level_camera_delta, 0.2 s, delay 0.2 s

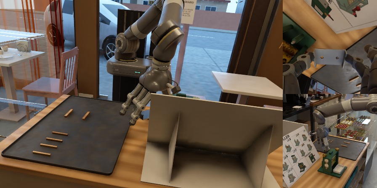R 63 349 669, -9 99 11, -82 -1 -57, 77, tips 0 -52 176, 30 95 176, 0 49 178, -30 99 175. Base. Camera 464, 3 39 92, 100 -9 0

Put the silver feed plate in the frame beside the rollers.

R585498506500574499485t500527495i500500500m500459490r500495501 B500500500
